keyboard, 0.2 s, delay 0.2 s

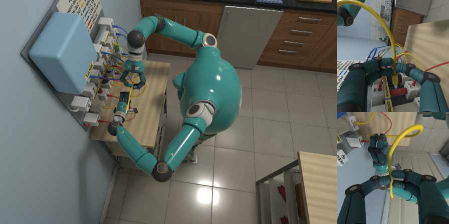R -168 836 594, -14 90 -41, 99 13 -7, 0, tips 0 -12 129, 12 5 131, -12 5 131. L -218 972 640, 13 25 96, 5 96 -26, 1, tips 0 12 131, 12 -7 131, -12 -6 131. Base. Camera 2109, 0 88 48, 100 0 0

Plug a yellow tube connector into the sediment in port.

R> a9 f2 s4 q1 j1 L> a16 r3 w1 e1 j4 x1
